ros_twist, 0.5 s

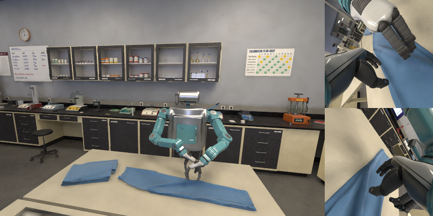R 499 51 109, 19 3 -98, 5 100 4, 50, tips 15 14 125, 21 79 125, 4 79 125. L 595 69 110, 21 -4 -98, -2 100 -5, 50, tips 15 -14 124, 21 -79 125, 4 -79 125. Base. Camera 1572 31 778, -97 -19 -18, -19 98 1

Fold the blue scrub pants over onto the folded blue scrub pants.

right_twist: {linear: {x: -0.001, y: 0.011, z: -0.003}, angular: {x: 0.00, y: -0.01, z: 0.03}}
right_gripper: {position: 0.050}
right_thumb: {thumb_x: 0.000, thumb_y: 0.000, thumb_z: 0.000}
right_index: {index_x: 0.000, index_y: 0.000, index_z: 0.000}
right_middle: {middle_x: 0.000, middle_y: 0.000, middle_z: 0.000}
left_twist: {linear: {x: -0.001, y: -0.015, z: -0.003}, angular: {x: 0.02, y: 0.00, z: -0.05}}
left_gripper: {position: 0.050}
left_thumb: {thumb_x: 0.000, thumb_y: 0.000, thumb_z: 0.000}
left_index: {index_x: 0.000, index_y: 0.000, index_z: 0.000}
left_middle: {middle_x: 0.000, middle_y: 0.000, middle_z: 0.000}
cmd_vel: {linear: {x: 0.000, y: 0.000}, angular: {z: 0.000}}
